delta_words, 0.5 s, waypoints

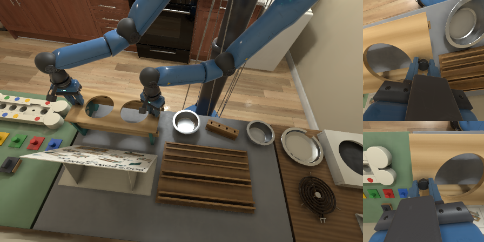R -442 662 482, 1 100 0, 100 -1 7, 27. L -79 665 442, 0 100 0, 87 0 -49, 27. Base. Camera 833, 7 86 51, 100 -8 0

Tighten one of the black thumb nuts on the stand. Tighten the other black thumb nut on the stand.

R down 2 cw 45 open 14 L left 1 down 1 cw 26 open 14 B499500500
